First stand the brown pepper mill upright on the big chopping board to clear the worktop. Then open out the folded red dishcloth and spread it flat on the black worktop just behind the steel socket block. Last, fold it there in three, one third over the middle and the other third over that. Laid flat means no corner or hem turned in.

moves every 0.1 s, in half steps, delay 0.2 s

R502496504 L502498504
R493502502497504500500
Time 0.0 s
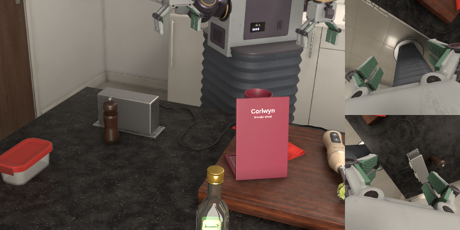C524 R505603642500600499408500461112e449571723 L625621672501600501408501462112e702553737

R480512498494512500500
R467522494492522500500 L500496503
R456528488487528502500
R449532487487530502500
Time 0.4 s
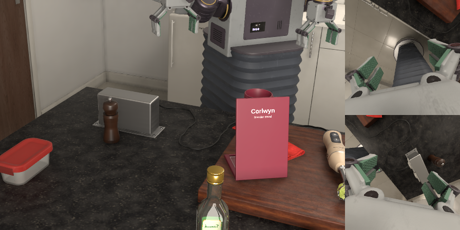C524 R502605641500600497405499468112e448571725 L625621672501600501408501462112e702553737

R449534487487532502500
R449534487486534503500
R449534487486532503500
R447534486484532502500 L503498503
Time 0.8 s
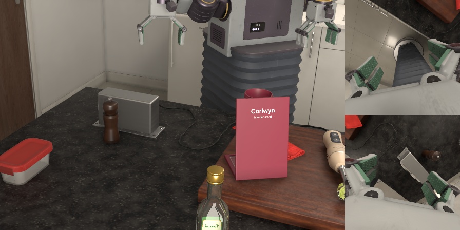C524 R491613638498599488400496491112e448569734 L625621672501600501408501462112e702553737

R447534486484532502500
R449532487486532503500
R449532487486532503500
R449534487487532502500
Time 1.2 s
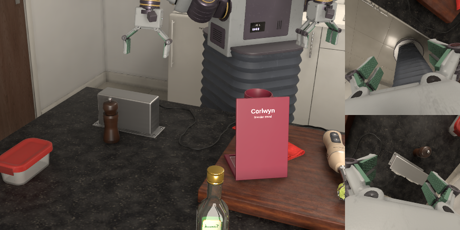C524 R479622634492597479401496516112e449567741 L625621672501600501408501461112e702553737

R449534487486532503500
R454532487486532503500
R460530487484532502500
R464538485487524502500
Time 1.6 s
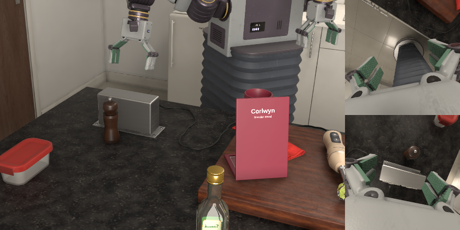C524 R468630630485595472408497540112e450565744 L625621672501600501408501462112e702553737

R466552484496512502500
R473556482499504501500
R484548485
R494528492
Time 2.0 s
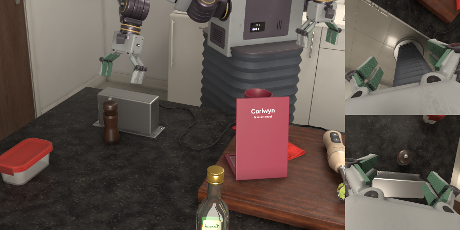C524 R459641626480593469415500553112e450565742 L625621672501600501408501462112e702553737

R501508499
hold
hold
hold
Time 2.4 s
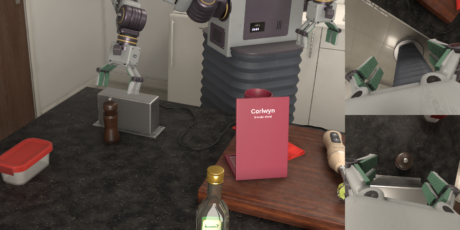C524 R458647624480593469415500553112e449567738 L625621672501600501408501462112e702553737

hold
hold
R502494504
hold
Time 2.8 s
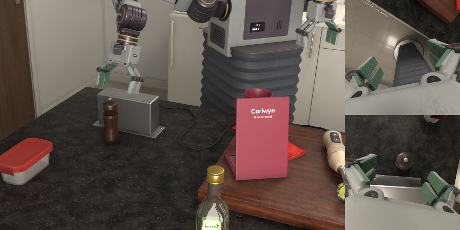C524 R458647624480593468415500553112e449567738 L625621672501600501408501462112e702553737

hold
hold
hold
R499510499
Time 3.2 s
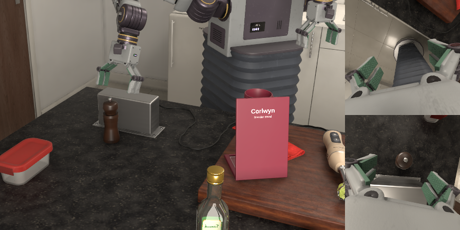C524 R458646624480593468415500553112e449566738 L625621672501600501408501462112e702553737

R494526494
R490540488
R488550483500500500495
R490552485
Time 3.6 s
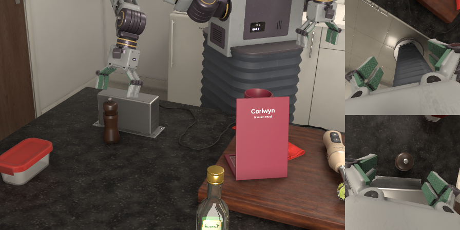C524 R457650623480593469415500553112e449567737 L625621672501600501408501462112e702553737

R490548488500500500488
R490542488
R491540489499500501492
R496530490
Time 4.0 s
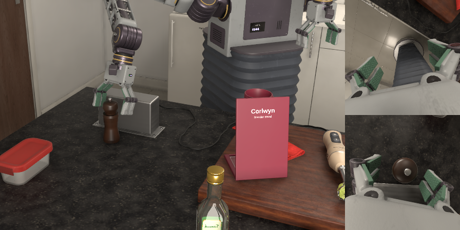C524 R454662618480593469415500553098e448571730 L625621672501600501408501462112e702553737

R496522496
R499510499
hold
hold
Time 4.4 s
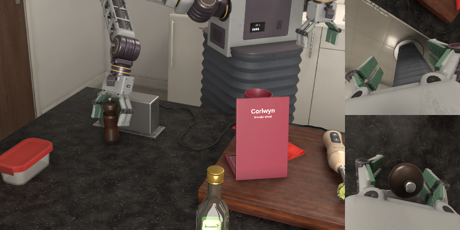C524 R453670616480593469415499553092e447574726 L625621672501600501408501462112e702553737

hold
hold
R500496503500500500489
hold
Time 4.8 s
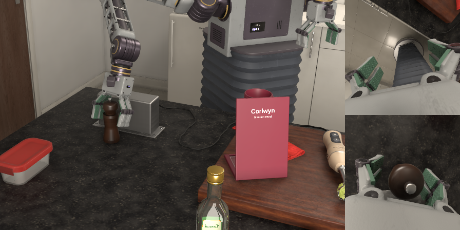C524 R453670616480593469415499553092e447574725 L625621672501600501408501462112e702553737

hold
hold
R502496504500500500480
hold
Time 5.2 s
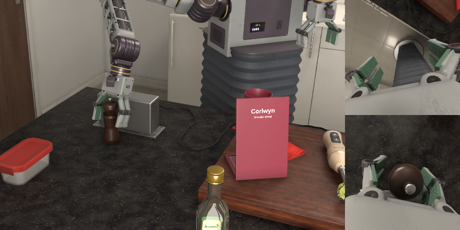C524 R453670616480593469415499553081e447574725 L625621672501600501408501462112e702553737

hold
R501496501
R501496501499500499480
hold
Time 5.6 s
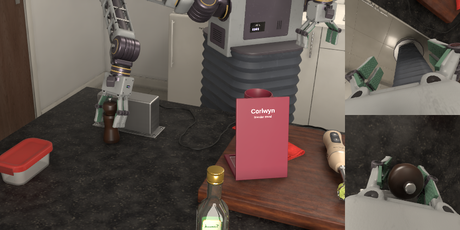C524 R453670616480593469415499553061e447574725 L625621672501600501408501462112e702553737

hold
hold
R500496503499500501490
R500496503500500503490
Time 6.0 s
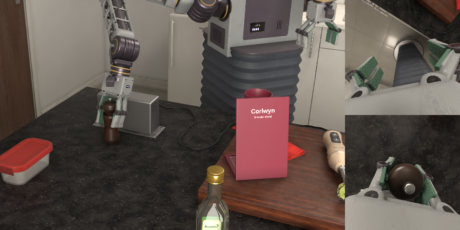C524 R453670616481593468415500553047e447574726 L625621672501600501408501462112e702553737

R500496503501500501490
hold
hold
R504476501
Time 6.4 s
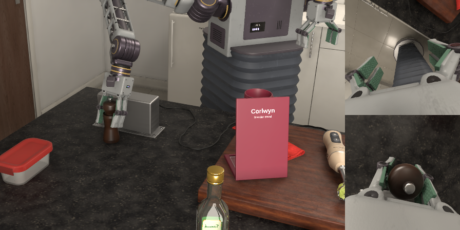C524 R453670616480593469415500553047e447574725 L625621672501600501408501462112e702553737

R507452501
R516430498
R528418494
R553428487500494500500
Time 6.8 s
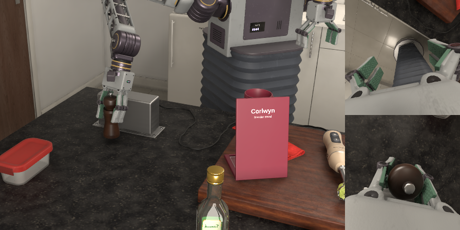C524 R453663616480593469415499553047e447573727 L625621672501600501408501462112e702553737

R579442478499490499500
R593462472500490500500
R601476472500488500500
R608482473500488500500
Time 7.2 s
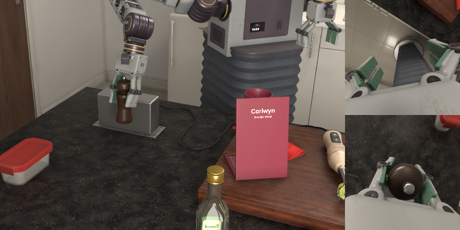C524 R467650612481593468413500549047e447573726 L625621672501600501408501461112e702553737

R606482479500488500500
R607482489499488499500
R609484496497488500500
R610486503499484501500
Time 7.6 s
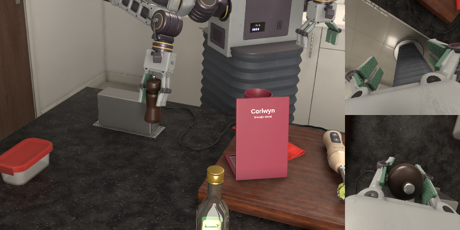C524 R490646606484593467409499541047e447582714 L625621672501600501408501462112e702553737

R612488507500480500500
R609490510500480500500
R608492514500480500500
R609494521499480499500
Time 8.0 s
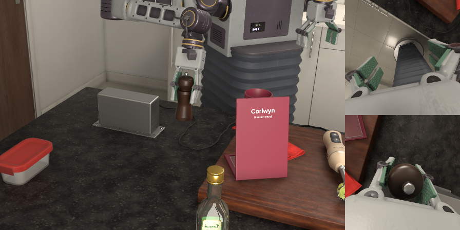C524 R514644607488593465404499530047e450595701 L625621672501600501408501462112e702553737

R610494524499482499500e547574437
R610494524500482500500e555568434
R610494524500480500500e568564432
R608496520500480500500e572558436
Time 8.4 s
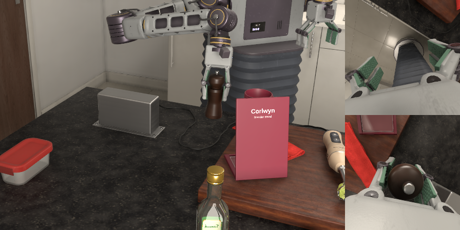C524 R538644611494593463401500516047e458612688 L625621672501600501408501462112e702553737

R607494519500480500500
R608496517499482499500
R608496514499486499500
R608498512500488500500e586516447
